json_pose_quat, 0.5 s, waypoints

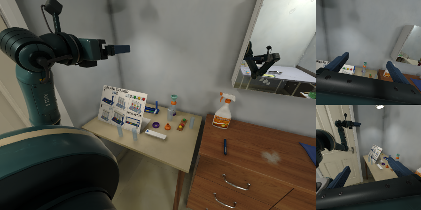R 419 -98 444, -2 100 -7, 98 3 17, 110. L 318 465 609, 96 27 -7, 27 -96 0, 110. Base. Head 42 31. Camera 96 61 656, 63 58 -52, 67 -74 0
{"right": {"position": [0.419, -0.098, 0.444], "rotation": [0.444, -0.464, -0.565, -0.517], "gripper": 0.110}, "left": {"position": [0.318, 0.465, 0.609], "rotation": [0.095, -0.724, -0.101, -0.675], "gripper": 0.110}, "base": [0.000, 0.000, 0.000], "head": [0.739, 0.545]}

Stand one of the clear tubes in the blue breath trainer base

{"right": {"position": [0.419, -0.098, 0.445]}, "left": {"position": [0.318, 0.466, 0.610]}, "base": [0.009, 0.002, 0.034]}
